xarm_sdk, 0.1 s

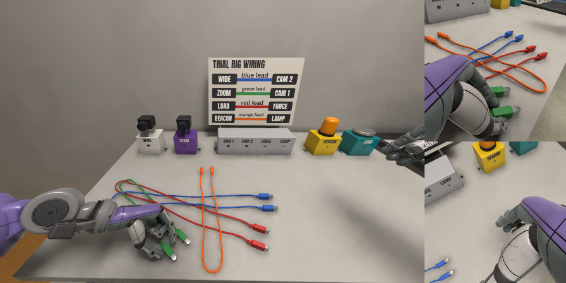R 419 -344 242, 5 66 -75, 61 -62 -50, 96, tips 15 -12 123, 21 106 124, 4 106 125, -13 107 122. L 354 110 14, -40 -51 -77, -79 62 0, 7, tips 15 -31 124, 15 -63 125, 6 -44 74, -10 -40 66. Base. Camera 203 1 391, 85 1 -52, 1 -100 0
right.set_servo_cartesian([418.6, -344.3, 242.2, -146.3, -25.3, 28.7])
right.set_gripper_position(850)
right.move_thumb(15.0, -12.0, 123.1)
right.move_index(21.1, 105.7, 124.2)
right.move_middle(3.9, 106.4, 125.3)
right.move_ring(-12.5, 106.7, 121.6)
left.set_servo_cartesian([353.7, 110.0, 14.2, 179.9, -40.1, -128.1])
left.set_gripper_position(65)
left.move_thumb(15.4, -31.1, 124.4)
left.move_index(15.2, -63.4, 125.1)
left.move_middle(6.3, -43.6, 74.3)
left.move_ring(-10.1, -40.3, 65.8)
base.move(0.0, 0.0, 0.0)

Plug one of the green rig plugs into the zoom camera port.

right.move_index(21.1, 105.6, 124.3)
right.move_ring(-12.6, 106.7, 121.6)
left.set_servo_cartesian([353.9, 109.9, 19.3, 180.1, -40.0, -127.8])
left.set_gripper_position(12)
left.move_thumb(14.6, -35.3, 124.7)
left.move_index(15.7, -59.5, 125.7)
left.move_middle(6.2, -43.5, 74.8)
left.move_ring(-10.1, -39.7, 65.9)
